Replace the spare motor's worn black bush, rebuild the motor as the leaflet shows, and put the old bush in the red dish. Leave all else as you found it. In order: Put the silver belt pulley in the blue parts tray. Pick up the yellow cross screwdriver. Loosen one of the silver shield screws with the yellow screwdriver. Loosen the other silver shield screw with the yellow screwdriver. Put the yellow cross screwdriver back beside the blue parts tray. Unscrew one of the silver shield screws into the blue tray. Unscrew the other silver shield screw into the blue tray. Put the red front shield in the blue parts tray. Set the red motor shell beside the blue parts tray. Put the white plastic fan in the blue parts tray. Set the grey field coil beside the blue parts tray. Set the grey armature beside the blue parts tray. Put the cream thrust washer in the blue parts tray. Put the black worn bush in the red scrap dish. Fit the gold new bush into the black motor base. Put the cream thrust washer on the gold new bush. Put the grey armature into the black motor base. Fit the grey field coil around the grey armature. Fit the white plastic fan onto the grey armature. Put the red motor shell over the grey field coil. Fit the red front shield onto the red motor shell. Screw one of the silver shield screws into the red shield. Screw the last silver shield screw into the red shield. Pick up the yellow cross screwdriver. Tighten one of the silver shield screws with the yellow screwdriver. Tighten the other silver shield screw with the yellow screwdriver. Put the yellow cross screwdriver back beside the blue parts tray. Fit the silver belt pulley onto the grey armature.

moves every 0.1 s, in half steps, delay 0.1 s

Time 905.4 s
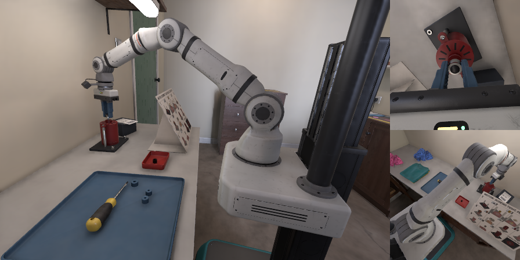C519 R398561462499600500410499544023e480473427

R500502500
R500504500
hold
R502504500
R502504500
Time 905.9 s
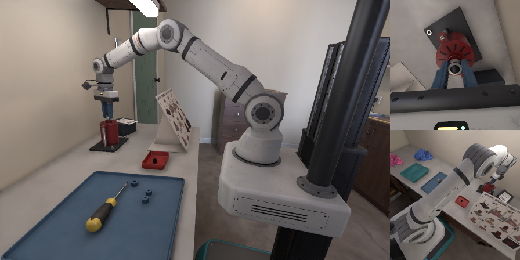C519 R398562462499600500410499544023e479473427

R502504500
R500504500
R500504500
R500504500
R500504500
